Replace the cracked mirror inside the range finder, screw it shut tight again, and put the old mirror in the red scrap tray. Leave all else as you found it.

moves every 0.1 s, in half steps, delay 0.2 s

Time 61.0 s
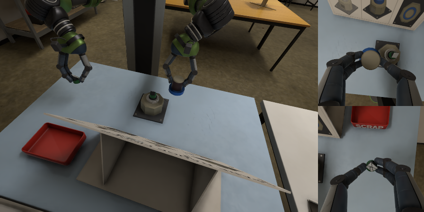C549 R430594361498592461400500507016t500482645i512516646m488516646e439542466 L518585356491592461403500523031t500525645i512475647m488477646e544541459

L439502504500512500500
L453502503500510500500
L463502503499508502500
Rt500510497i500490496 L477500503
hold
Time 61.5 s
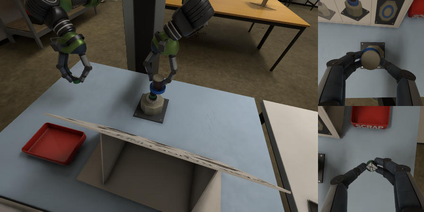C549 R430594361498592461400500507016t500482645i512516646m488516646e439542466 L503586356488592463406501533031t500525645i512475647m488477646e541541456

hold
hold
hold
hold
hold
L504498502
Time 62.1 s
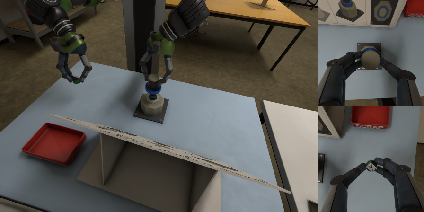C549 R430594361498592461400500507017t500482645i512516646m488516646e439542466 L501586356486592463406500534031t500525645i512475647m488477646e541540455

hold
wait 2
L500504504
L500512504
L500520504
L500526504
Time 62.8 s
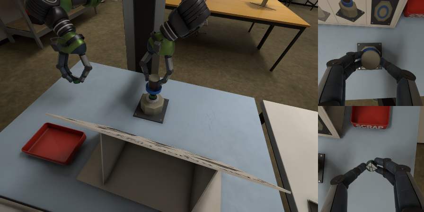C549 R430594361498592461400500507017t500482645i512516646m488516646e439542466 L501587356486592463406500534031t500525645i512475647m488477646e541541456

L500532504
L501534503
L501534503
L501530503
L501526503
